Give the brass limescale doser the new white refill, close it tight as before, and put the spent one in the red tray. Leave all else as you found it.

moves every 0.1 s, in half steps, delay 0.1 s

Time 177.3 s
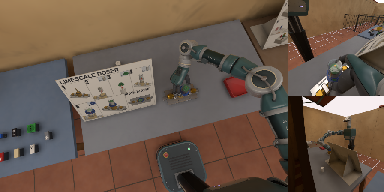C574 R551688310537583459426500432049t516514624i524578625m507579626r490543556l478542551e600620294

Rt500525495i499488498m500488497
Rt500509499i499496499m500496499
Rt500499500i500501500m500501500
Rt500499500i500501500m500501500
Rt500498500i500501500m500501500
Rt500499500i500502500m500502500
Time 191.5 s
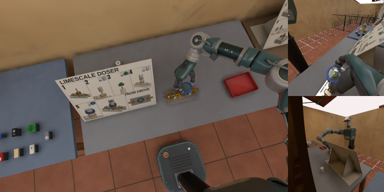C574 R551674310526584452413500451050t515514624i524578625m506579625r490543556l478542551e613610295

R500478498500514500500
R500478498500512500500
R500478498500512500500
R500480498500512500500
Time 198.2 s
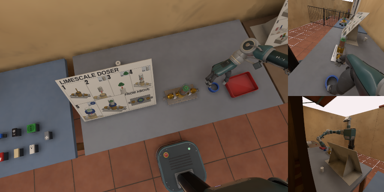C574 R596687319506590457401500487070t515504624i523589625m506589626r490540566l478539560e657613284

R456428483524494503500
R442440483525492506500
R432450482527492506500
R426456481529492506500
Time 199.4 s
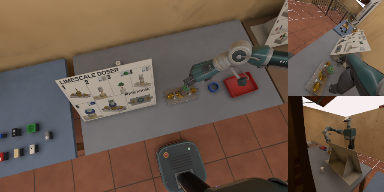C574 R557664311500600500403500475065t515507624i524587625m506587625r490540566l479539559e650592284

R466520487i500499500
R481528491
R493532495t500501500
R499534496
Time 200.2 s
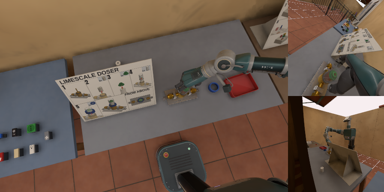C574 R551675309500600500403500475063t515508624i524586625m506586625r490540566l479539559e643597288

hold
hold
hold
R500500500t500505500i499495500m500495500
Rt500507500i500492500m500492500
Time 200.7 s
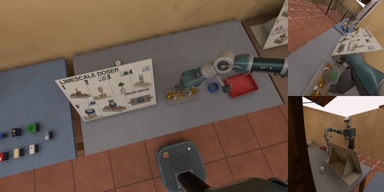C574 R551676309500600500403500475063t515508624i524586625m506586625r490540566l479539559e643597288

Rt500511500i500488500m500488500
Rt500511500i500488500m500488500
Rt500510500i500488500m500488500
Ri500495500m500495500
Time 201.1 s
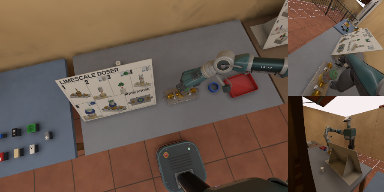C574 R551676309500600500403500475037t515519625i524571626m506572626r490540566l479539559e643597288

Rt500505499i499498500m500498499
Rt501518496i499494498m500493497r500501498l500500498
Rt502529491i498488496m499487495r500500497
Rt503530490i498486495m499485494r500500497l501500497
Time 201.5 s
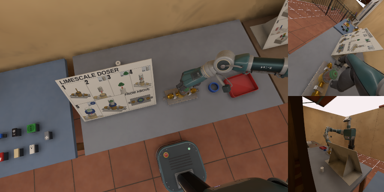C574 R551676309500600500403500475035t515521625i524571625m506572625r490540565l479539558e643597288

R498498498t503531490i498483496m499482494r500500497
R498494498r500500497l501501498
R498492498r500500497l500500498
R498492498t502531490r500500497l500500498
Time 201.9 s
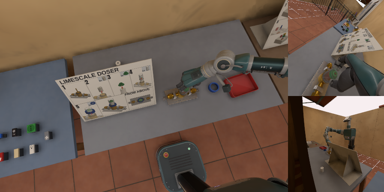C574 R551675310500600500403500475034t516521624i524570625m505571625r490540561l479540555e643597288

R498492498
R498490500r500501497l500501498
R498488498
R498486498
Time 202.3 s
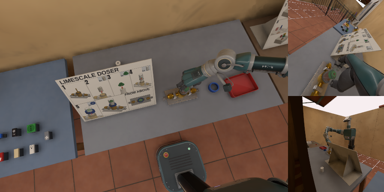C574 R551674310500600500403500475034t515521624i524570626m505571625r490541557l479540552e643596288

R498486498r500501499l500501499
R498486498
R498490498
Rr499501499l500501499
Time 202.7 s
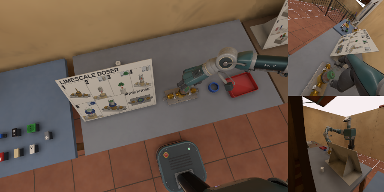C574 R551671310500600500403500475034t515521624i524570626m505571625r490541557l478541552e644595288

hold
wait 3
R498500498
hold
hold
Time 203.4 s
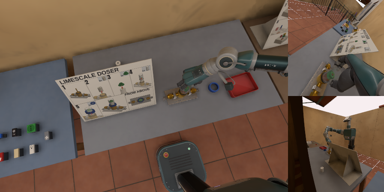C574 R551671310500600500403500475034t515521624i524570626m505571625r490542556l478542551e644595288

hold
R497496493
R497492492
R497486493
R499482496
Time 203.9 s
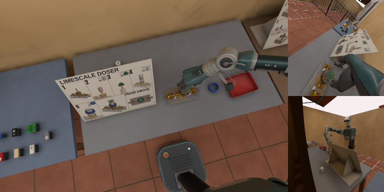C574 R551670309500600500403500475034t515521624i524570626m505571625r490542556l478542551e644594287

R500478498
R500474498
R498474498
R499476496
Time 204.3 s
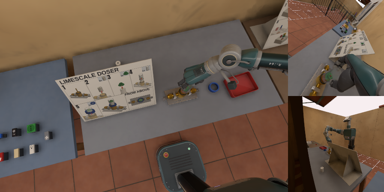C574 R551666309500600500403500475034t515521624i524570626m505571625r490542556l478542551e644593287

R498476498
R500474498
R500476498
R499476496
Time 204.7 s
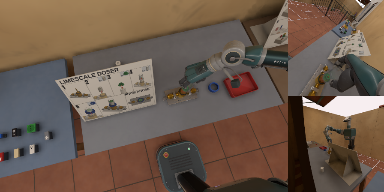C574 R551660309500600500403500475034t515521624i524570626m505571625r490542556l478542551e645590286

R498476498
R498476498
R498484498
hold
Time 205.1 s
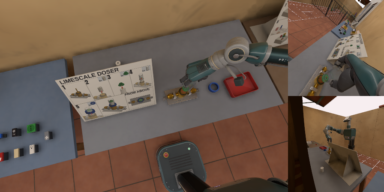C574 R551656309500600500403500475034t515521624i524570626m505571625r490542556l478542551e645588285

hold
Rt501531490m501483494r500501500
R501500494
R512500486
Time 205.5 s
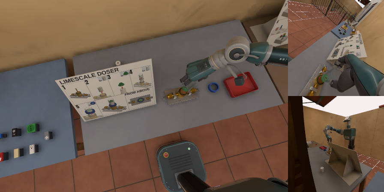C574 R551656309500600500403500475034t514521624i524569626m507571626r490543556l478542551e645588285

R528498474
R548498459
R564502449
R566520447
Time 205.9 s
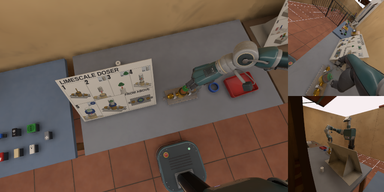C574 R559656303500600500403500475034t513521624i524569625m507571626r490543556l478542551e652587282

R562540452t505531490
R557554458
R556560460
R558558460e559548466
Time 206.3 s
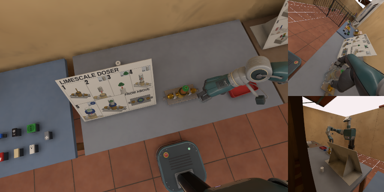C574 R574666293500600500403500475034t514521624i524569626m507571626r490543556l478542551e668593273

R558554462e558558464
R545556470e547556470
R528558478
R516560486
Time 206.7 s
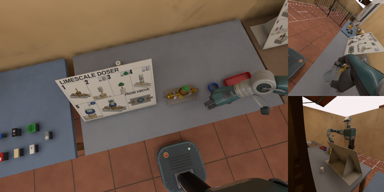C574 R583679287500600500403500476034t514521624i524569626m507571626r490543556l478542551e677603267

R512560490e511536496
R507548493t505531490e508534497
R503532494
R500522498
